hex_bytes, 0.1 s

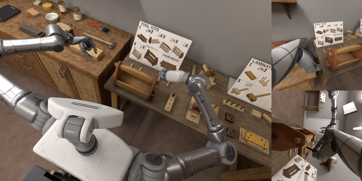R 240 705 597, -22 52 82, -97 -14 -17, 4, tips 16 36 134, 17 65 135, 7 48 68, -11 47 60. L -195 695 698, 50 83 -25, -44 0 -90, 18, tips 15 -27 134, 17 -75 136, 7 -47 80, -11 -44 71. Base. Camera 1815, 9 84 54, 99 -10 0

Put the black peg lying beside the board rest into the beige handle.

8298267BF7AC76A76FFFF800800800800800800800800800800800800800800800800800800D44800800800800800800800800800800800800800800800
